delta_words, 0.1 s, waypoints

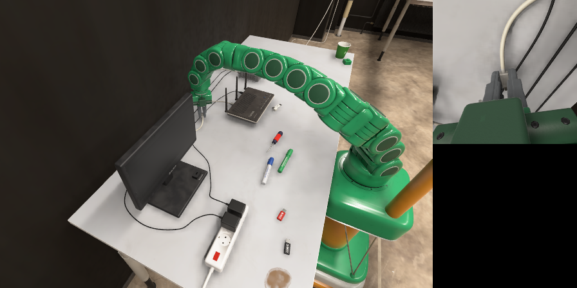R -74 738 932, 0 100 -1, -98 0 -18, 12. Camera 764, 0 71 70, 100 0 0

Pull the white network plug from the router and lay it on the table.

R right 6 down 2 away 1 cw 12 close 12
